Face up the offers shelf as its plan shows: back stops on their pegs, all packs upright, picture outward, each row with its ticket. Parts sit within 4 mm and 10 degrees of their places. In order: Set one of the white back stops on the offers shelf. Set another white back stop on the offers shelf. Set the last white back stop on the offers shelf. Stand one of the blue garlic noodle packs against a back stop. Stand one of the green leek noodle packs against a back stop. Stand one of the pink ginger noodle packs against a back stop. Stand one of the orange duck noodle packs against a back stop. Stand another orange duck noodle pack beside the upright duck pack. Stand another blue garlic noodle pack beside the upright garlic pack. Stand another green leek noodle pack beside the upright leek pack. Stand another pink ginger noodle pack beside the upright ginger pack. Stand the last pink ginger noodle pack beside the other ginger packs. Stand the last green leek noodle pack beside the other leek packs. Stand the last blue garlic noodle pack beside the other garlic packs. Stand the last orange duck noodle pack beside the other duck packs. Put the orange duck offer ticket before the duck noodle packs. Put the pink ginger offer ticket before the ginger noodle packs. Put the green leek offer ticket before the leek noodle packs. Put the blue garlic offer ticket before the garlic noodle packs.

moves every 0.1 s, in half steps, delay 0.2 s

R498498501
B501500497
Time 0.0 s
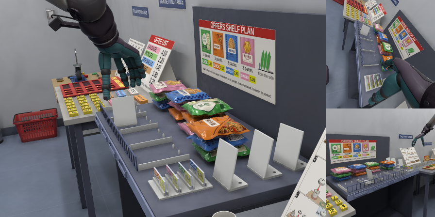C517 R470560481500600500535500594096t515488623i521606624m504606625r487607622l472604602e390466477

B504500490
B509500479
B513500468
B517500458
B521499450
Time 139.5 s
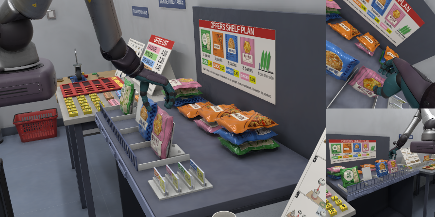C517 R490591551504600502595495532043t515518624i521576625m504575625r488576622l473577609e454468486

R497478499
hold
hold
hold
R523508520500482500500t500494500i500506500m500506500r500506500l499507500
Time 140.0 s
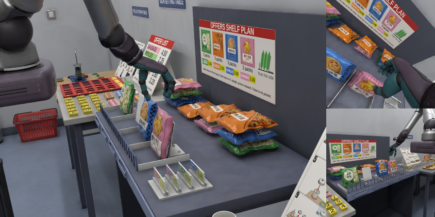C517 R490585551504600502595496532042t515518624i521575625m504575625r488576622l473577609e449463488

R548518542498464501500t500482500i500518500m500518500r500516501l500515499
R575530567496444502500t500472499i500525500m500526500r500525501l500522495
R589536582496432502500t500468494i500533493m500531496r500529495l499527487
R597538590496426502500t500470490i500535484m500536485r500538483l498529480
R599540591496424502500t500473484i499525485m500525486l497525479
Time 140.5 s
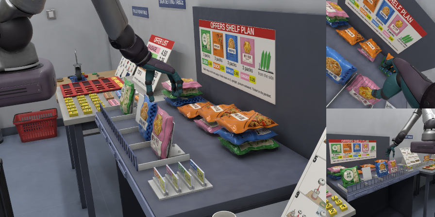C517 R498588558503600501586497551085t515496625i521597626m504597626r488596623l473596606e457467493

R600542593496424500500t499482487l498514486
R600544593496422500500t499491492i500507494m500508494r500507495l499506493
R600546593496422500500t500495495m500505496e567588603
R600546593496424500500t501498497
R595546591497426497500
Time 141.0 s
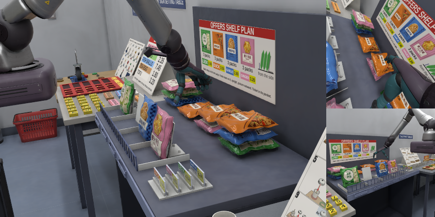C517 R520597578501600499545500589096t514465608i521628609m504628610r488630606l469625583e472480513

R588544585497430497500
R576542573497440497500
R565538560498450496500
R546532543498464496500
R530526528499476498500
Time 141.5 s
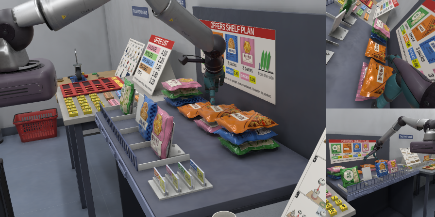C517 R539607596503600497495503600096t516463606i521629607m504631608r488631605l469625583e481507533

R517514512499486498500
R506506504
R502500499
hold
hold
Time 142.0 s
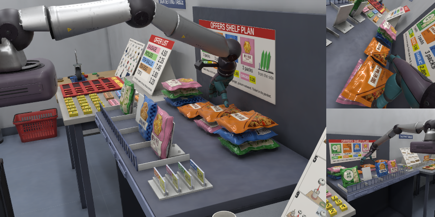C517 R544612601504600496480504598096t516463606i521629607m504631608r488631605l469625583e482519540

R499524498
R499548498501502497500
R497562497
R499554498
R495540498502510499500
